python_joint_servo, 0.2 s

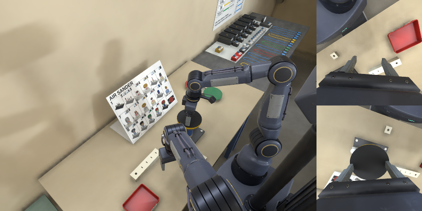R joints -34 17 -12 99 -16 73 8, 404 -118 190, 0 0 -100, -36 93 0, 96. L joints -17 7 10 119 -21 66 3, 324 133 149, 0 0 -100, 57 82 0, 75. Torso joints 480. Base. Camera 89 508 969, 44 -54 -72, -77 -63 -1
right.servo_j([-0.599, 0.290, -0.204, 1.733, -0.276, 1.270, 0.137])
right.gripper.move(0.096)
left.servo_j([-0.300, 0.116, 0.170, 2.070, -0.361, 1.147, 0.050])
left.gripper.move(0.075)
torso.move(0.480)
base.move(0.000, 0.000, 0.000)

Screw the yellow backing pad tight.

right.servo_j([-0.536, 0.288, -0.127, 1.733, -0.295, 1.275, -0.324])
